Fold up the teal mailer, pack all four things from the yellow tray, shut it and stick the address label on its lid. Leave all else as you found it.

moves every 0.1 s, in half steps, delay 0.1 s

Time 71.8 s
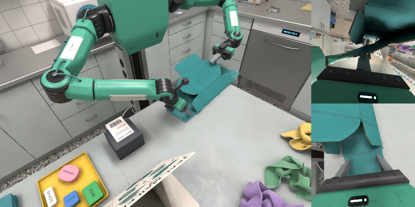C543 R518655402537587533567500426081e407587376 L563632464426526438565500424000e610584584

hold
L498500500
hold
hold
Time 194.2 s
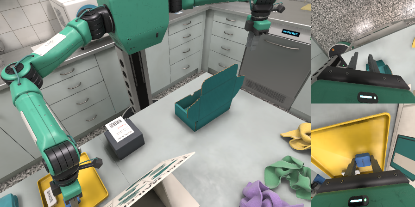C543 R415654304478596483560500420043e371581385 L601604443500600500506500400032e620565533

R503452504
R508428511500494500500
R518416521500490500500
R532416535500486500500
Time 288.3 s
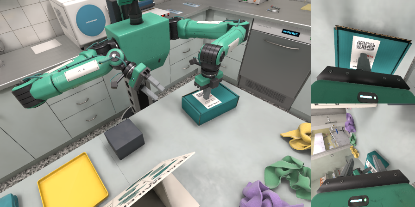C543 R494612382572552454458585531060e366601388 L545639401501600500589499546000e596597478

L500506502
hold
hold
L500508502
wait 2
L501500504500500502500
L499494508
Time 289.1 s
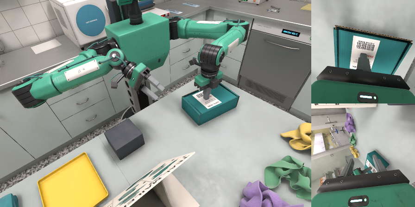C543 R494612382572552454458585531060e366601388 L545639401501600500589499546000e596598478

L491490522500500502500
L483488535
L482494539
L482502537
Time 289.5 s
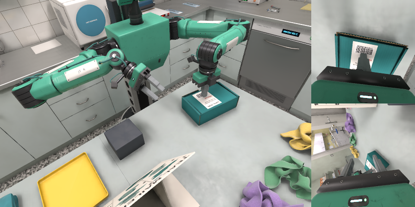C543 R494612382572552454458585531060e366601388 L543638406500600500589500546000e598597480

L488506524
L496508513
hold
hold
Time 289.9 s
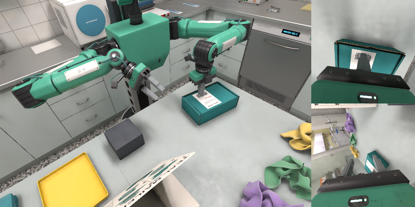C543 R494612382572552454458585531060e366601388 L541639410500600500589500546000e599598481

hold
L498500502
L500504502
L500508502
L500510502
hold
L500508502
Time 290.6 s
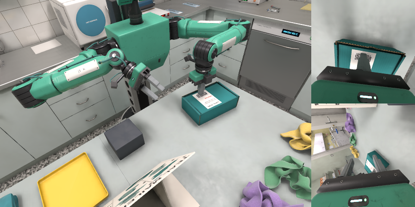C543 R494612382572552454458585531060e366601388 L540640410500600500589500546000e599598481

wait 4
L502492502
L504472501
L509442503
L515424508500500500540e497452509
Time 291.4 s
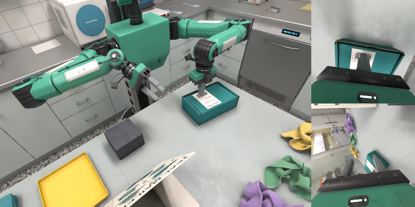C543 R494612382572552454458585531060e366601388 L541637410500600500589500546000e599597481

L524420512500500500540e501440520
L535424517500500500540e503434530
L546430519500500500537e508446535
L552434522e508450539
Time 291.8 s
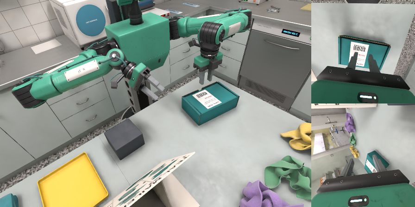C543 R494612382572552454458585531060e366601388 L546621412500600500589500546041e599585486

L558440523e509452543
L563446524e510454547
L567454528e512460551
L568462532e513478546
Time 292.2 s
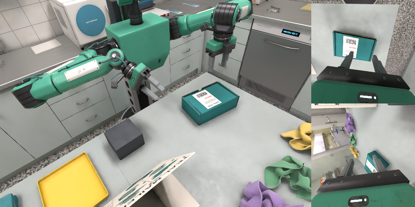C543 R494612382572552454458585531060e366601388 L558608416499600500589500546060e602574496

L559472527
L544484519
L522492511
hold
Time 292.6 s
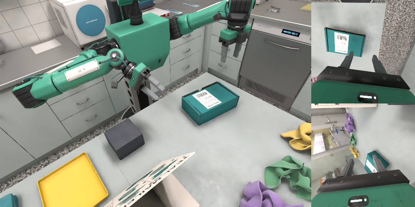C543 R494612382572552454458585531060e366601388 L571602421499600500589501546060e605571505

hold
hold
hold
hold
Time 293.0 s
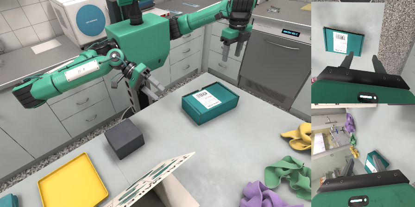C543 R494612382572552454458585531060e366601388 L572602421500600500589500546060e605571505

hold
hold
hold
hold
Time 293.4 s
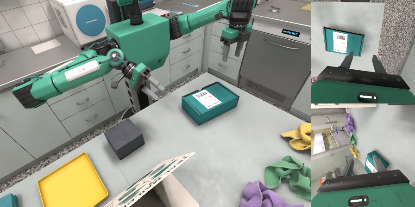C543 R494612382572552454458585531060e366601388 L572602421500600500589500546060e605571505

hold
hold
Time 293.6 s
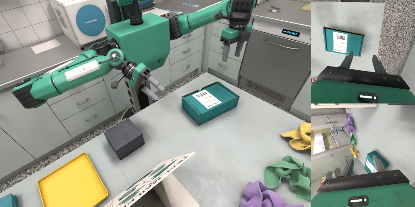C543 R494612382572552454458585531060e366601388 L572602421500600500589500546060e605571505

hold
hold
hold
hold
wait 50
done
